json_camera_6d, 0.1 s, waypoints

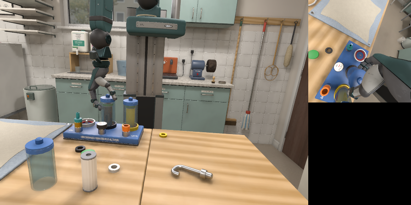R -183 -2 717, 52 85 1, -77 47 43, 67, tips 16 7 124, 21 89 125, 4 89 125. Base. Camera 325, 5 -96 -26
{"arm": {"position": [-0.183, -0.002, 0.717], "rotation": [-0.362, 0.232, -0.903, -0.772, 0.468, 0.430], "gripper": 0.067, "thumb": [0.016, 0.007, 0.124], "index": [0.021, 0.089, 0.125], "middle": [0.004, 0.089, 0.125]}, "base": [0.000, 0.000, 0.000]}

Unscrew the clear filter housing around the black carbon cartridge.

{"arm": {"position": [-0.181, -0.002, 0.717], "rotation": [0.524, 0.251, -0.814, -0.709, 0.658, -0.254], "gripper": 0.052, "thumb": [0.016, 0.020, 0.124], "index": [0.021, 0.080, 0.125], "middle": [0.004, 0.084, 0.125]}, "base": [0.001, 0.000, -0.001]}
